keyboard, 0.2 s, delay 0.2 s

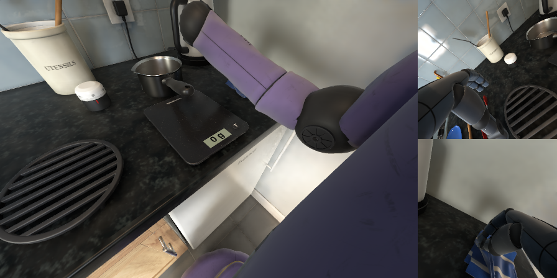R 82 189 484, 19 91 37, 81 -35 46, 0, tips 18 34 106, 26 41 107, 7 41 107. L -280 65 93, 0 100 0, 64 0 -77, 83, tips 17 11 104, 26 -92 107, 7 -92 107. Head -40 48. Camera 248, 0 74 67, 100 0 0

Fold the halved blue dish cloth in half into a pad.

R> d14 r7 s6 q1 j1
